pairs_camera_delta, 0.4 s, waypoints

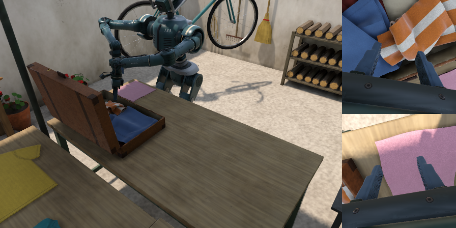R -376 -292 2009, 2 83 56, 65 -44 63, 59. L -348 -112 1725, -15 87 48, -22 -50 84, 59. Base. Camera 1013, -2 -83 -56

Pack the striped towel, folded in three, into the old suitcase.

R: position x=+0 y=+0 z=+0 | L: position x=-6 y=+6 z=+0 rotation rx=-0.8 ry=-13.8 rz=-6.2 grip=-1
